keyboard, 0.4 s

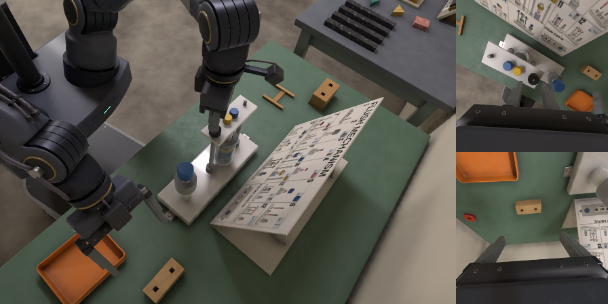R -104 575 139, 44 83 -35, 62 0 78, 110. L 31 494 376, 0 100 1, -24 1 -97, 36. Base. Camera 758, 9 86 51, 99 -11 0

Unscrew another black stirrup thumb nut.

L> f6 s3 e1
